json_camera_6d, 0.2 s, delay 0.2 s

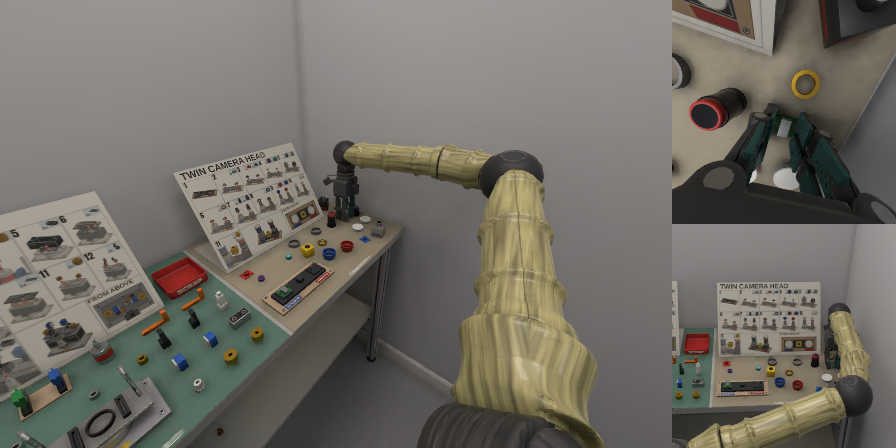R 35 -37 982, 1 86 51, 60 -41 69, 28. Base. Head -41 31. Camera 493, 0 -86 -51
{"arm": {"position": [0.035, -0.037, 0.982], "rotation": [-0.800, -0.299, 0.519, 0.599, -0.409, 0.688], "gripper": 0.028}, "base": [0.000, 0.000, 0.000], "head": [-0.723, 0.536]}

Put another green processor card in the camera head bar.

{"arm": {"position": [0.035, -0.038, 0.982], "rotation": [-0.801, -0.300, 0.519, 0.599, -0.409, 0.688], "gripper": 0.008}, "base": [0.000, 0.000, 0.000], "head": [-0.722, 0.537]}
